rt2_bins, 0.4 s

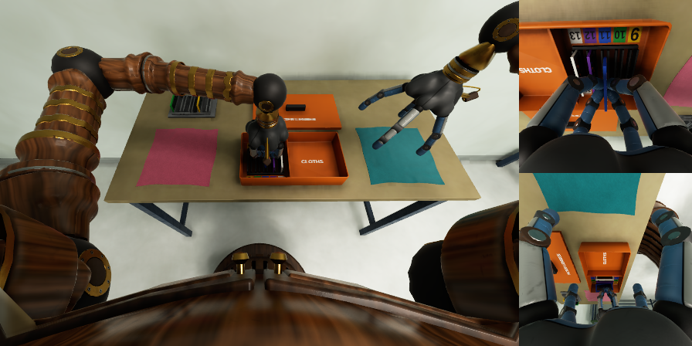R 520 -417 1060, 0 22 -97, -71 68 16, 195, tips 0 -110 179, 109 0 179, 0 109 179, -109 0 179. L 515 -25 944, 14 0 -99, -69 72 -10, 10, tips 0 15 178, 15 -1 178, 1 -15 179, -15 1 178. Base. Head 0 61. Camera 101 -3 1527, 48 0 -88, 0 -100 0

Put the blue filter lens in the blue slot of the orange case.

0 128 128 128 128 128 128 0 128 128 128 128 128 128 128 128 128 128 128 128 124 127 108 127 121 128 255 128 128 128 128 128 128 128 128 128 128 128 128 128 128 128 128 128
